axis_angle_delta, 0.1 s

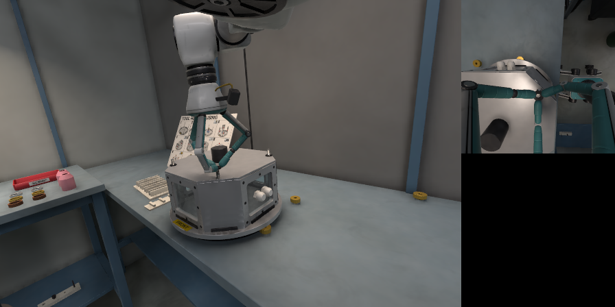R 460 -224 161, 3 -2 -100, -86 50 -4, 13, tips 0 -11 166, 12 7 167, -12 7 167. Base. Camera 170 -572 328, 67 70 -25, 70 -71 -10

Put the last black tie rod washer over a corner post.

position: 0.0 0.0 -0.8; rotation: 0.88 -0.46 -0.04 0.2; gripper: 0.0; thumb: 0.0 0.8 -0.5; index: -1.1 -0.6 -0.6; middle: 1.3 -0.5 -0.7
base: 0.0 0.0 0.0
